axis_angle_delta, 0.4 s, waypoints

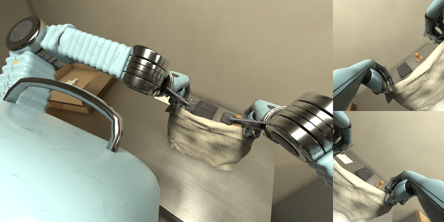R 508 -162 1139, -1 0 -100, 100 7 -1, 0, tips 16 83 125, 25 97 127, 7 97 127, -11 93 123, -28 95 106. L 493 51 1139, 0 0 -100, -100 -7 0, 0, tips 16 -82 125, 24 -97 126, 6 -98 126, -11 -96 122, -27 -99 107. Camera 135 -91 1462, 66 33 -68, 51 -85 9

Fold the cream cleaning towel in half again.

right position: 4.3 0.2 -3.9; rotation: 0.63 -0.78 0.01 0.1; thumb: 0.1 0.4 -0.1; index: 0.0 -0.4 -0.1; middle: -0.1 -0.2 -0.1; ring: 0.0 0.1 0.0; little: 0.0 0.0 0.0
left position: 4.2 0.3 -3.8; rotation: -0.92 -0.21 0.34 0.1; thumb: 0.0 -0.1 0.0; index: 0.0 0.1 0.0; middle: 0.0 0.0 0.0; ring: 0.0 0.0 0.0; little: 0.0 0.0 0.0
